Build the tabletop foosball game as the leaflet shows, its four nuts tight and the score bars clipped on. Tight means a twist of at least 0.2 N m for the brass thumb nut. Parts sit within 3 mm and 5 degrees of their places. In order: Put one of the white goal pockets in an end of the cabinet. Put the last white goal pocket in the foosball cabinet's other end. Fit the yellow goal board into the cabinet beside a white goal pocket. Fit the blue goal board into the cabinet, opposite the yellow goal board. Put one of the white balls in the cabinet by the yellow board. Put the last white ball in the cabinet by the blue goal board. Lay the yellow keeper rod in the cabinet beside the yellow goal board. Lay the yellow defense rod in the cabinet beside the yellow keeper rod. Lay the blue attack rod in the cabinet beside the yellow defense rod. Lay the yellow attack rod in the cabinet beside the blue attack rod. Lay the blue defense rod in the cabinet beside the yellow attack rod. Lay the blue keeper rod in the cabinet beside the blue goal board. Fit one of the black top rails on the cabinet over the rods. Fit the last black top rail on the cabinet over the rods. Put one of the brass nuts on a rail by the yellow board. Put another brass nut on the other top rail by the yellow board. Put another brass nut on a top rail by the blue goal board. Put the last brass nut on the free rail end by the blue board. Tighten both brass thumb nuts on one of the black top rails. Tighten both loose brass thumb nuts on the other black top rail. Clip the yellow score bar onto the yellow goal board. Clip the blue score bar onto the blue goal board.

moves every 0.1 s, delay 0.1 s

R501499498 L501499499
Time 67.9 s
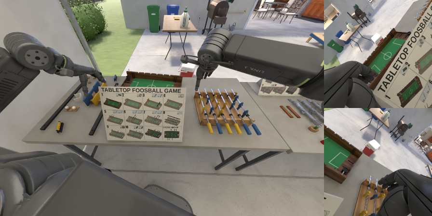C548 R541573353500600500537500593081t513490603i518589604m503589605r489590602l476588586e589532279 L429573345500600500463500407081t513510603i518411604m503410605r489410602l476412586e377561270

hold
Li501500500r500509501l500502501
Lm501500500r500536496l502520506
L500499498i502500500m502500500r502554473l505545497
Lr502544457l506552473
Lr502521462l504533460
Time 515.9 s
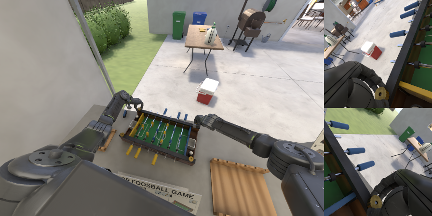C548 R561663354500600499499501600018t513523604i520552606m505554605r492536547l482536543e593585271 L455662392500600500422500438018t512477605i521447606m505446605r492466548l482466544e431605306

hold
L501498498
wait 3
Rt500514496 L502498498500497500500t503490497i499507498m500503499r500499500
L502497498500494500500t500498500i500501500m500501500r500499500
L502497498500487500500t500501500i500499500m500499500r500501500
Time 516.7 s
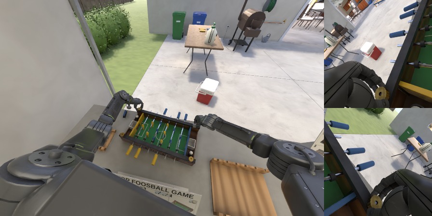C548 R561663354500600499499501600018t512523604i520552606m505554605r492536547l482536543e593585271 L455662392500600500422500438018t512477605i521446606m505446605r491465547l482465543e431605307

L502496498500478501500t500501500i500498500m500498500r500501500
L501497497500461501500t501501500i500497500m500498500
L501497497500446501500t501502500i500497500m500497500
L501498498501434500500t501506500i500491500m500493500r500500502l500500501
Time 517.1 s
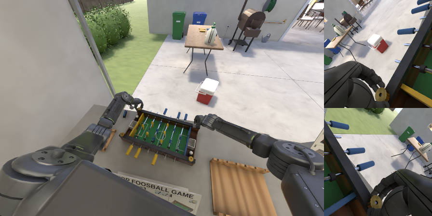C548 R561663354500600500499500600018t512523604i520552606m505554605r492536547l482536543e592585271 L455662392500600499437499422023t511480605i521444606m505444605r491465547l482465543e430609303

L500498499502429500500t501507500i499491500m500491500r500501505l500501503
L500497500502426500500i499494499m500492499
L500497500502426501500t500502500m500497500l501502504
L500498500501425502500r500500502l500500503
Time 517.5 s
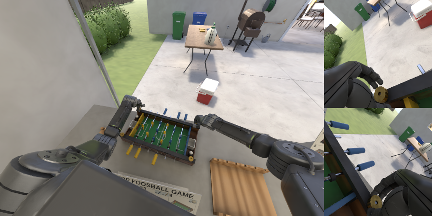C548 R561663355500600500499500600018t512523604i520552606m505554605r492536547l482536543e592585271 L455662392501600498506498400038t513486605i520435606m505435605r492466551l481466545e438616296

L501499499501426502500m500502500r500500502
L501499499501428502500m500501500l500500501
L500499499501431503500r500500502l500500501e550448550
L501498498500449503500
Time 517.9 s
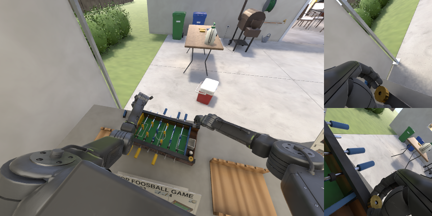C548 R560663355500600500499500600018t512523604i520552606m505554605r492536547l482536543e592585271 L455663393502600499577498437038t512486605i520435605m505435605r492466553l481466548e456613303

L503497497500470502500
Lr500500501l501500501
L501497497500496501500l501501501
hold
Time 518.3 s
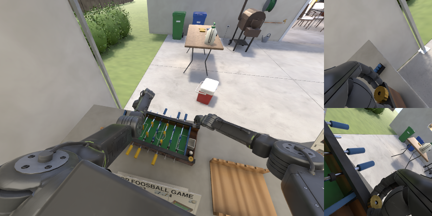C548 R560663354500600500499500600018t512523604i520552606m505554605r492536547l482536543e592585271 L455663393501600500597500477038t512486605i520435605m505435605r492466555l482466549e465601313

L500498498
hold
hold
hold
